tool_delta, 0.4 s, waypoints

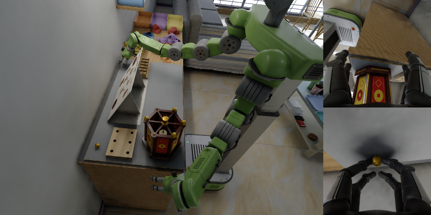R -244 807 1190, -44 89 9, -20 0 -98, 21, tips 18 -18 147, 18 19 147, -18 10 147, -18 -10 147. L 99 794 289, -10 87 49, -98 0 -20, 126, tips 18 74 147, 18 -74 147, -18 -74 147, -18 74 147. Base. Camera 1645, 6 74 67, 100 -8 0

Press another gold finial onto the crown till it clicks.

R500500500500500500486t500508498i500488496m500488496r500512496 Lt500500500i500500500m500500500r500500500 B500500500
